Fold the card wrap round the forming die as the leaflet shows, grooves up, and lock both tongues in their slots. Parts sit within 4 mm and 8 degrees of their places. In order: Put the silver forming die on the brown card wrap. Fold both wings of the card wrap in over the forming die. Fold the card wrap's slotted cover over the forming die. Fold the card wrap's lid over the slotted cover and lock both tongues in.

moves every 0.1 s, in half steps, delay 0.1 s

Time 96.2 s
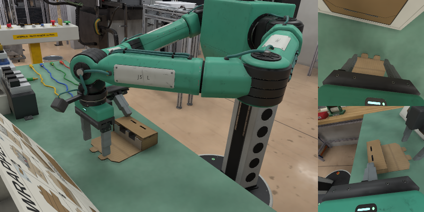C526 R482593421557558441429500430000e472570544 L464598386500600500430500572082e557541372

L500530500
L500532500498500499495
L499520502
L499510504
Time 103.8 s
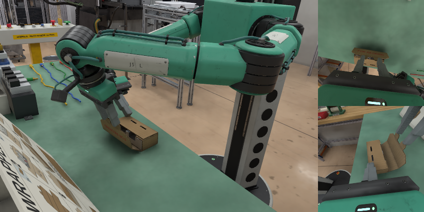C526 R482593421557558441428500430000e472571544 L473584394525593525430500571038e552536375

L493546488
L488542485
L488550485
L489562491
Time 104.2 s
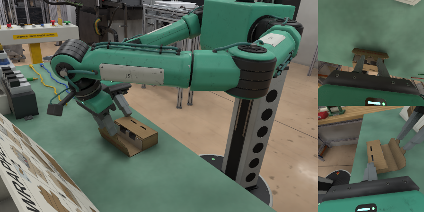C526 R482593422557558441428499430000e472571544 L470590392526593526430500571038e549539376

L500570500
L511568509
L509534508
L509518508500500500500
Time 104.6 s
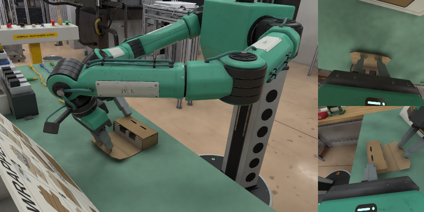C526 R481593421557558441429500430000e472571544 L469600390527593526430500571039e548544378

L509512508
L506504506499500502500
L502480504492500509500e508480491
L499452502483500518500e524468482
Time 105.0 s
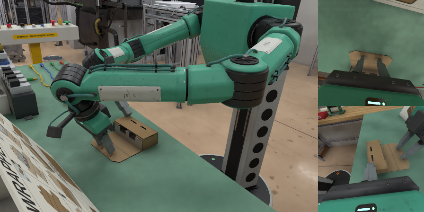C526 R482593421557558441428500430000e472571544 L470603391526593525430500571038e549545377

L498430496477500523500e532460478
L495432489476500525500
L478468476476500525500
L462502467477500523500
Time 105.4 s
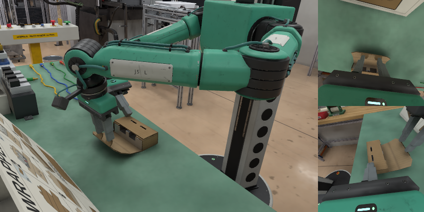C526 R482593421557558441428500430000e472572544 L469591390511599511430500572038e556537373

L472516477486500514500
L488506492
hold
hold
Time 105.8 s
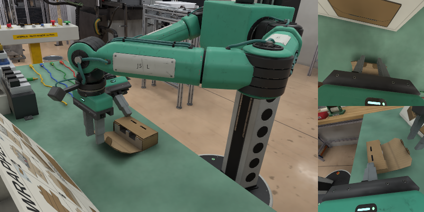C526 R482593421557558441428500430000e472571544 L464592385500600500430500572038e556537372

hold
hold
hold
L503500502
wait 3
